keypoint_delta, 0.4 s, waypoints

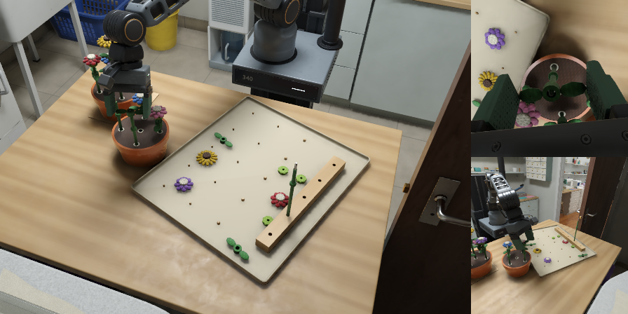R -236 706 844, -2 93 -36, -100 0 6, 73. Base. Camera 898, 1 71 70, 100 -2 0

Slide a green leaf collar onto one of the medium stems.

R500505500496500500505500500 B500500500
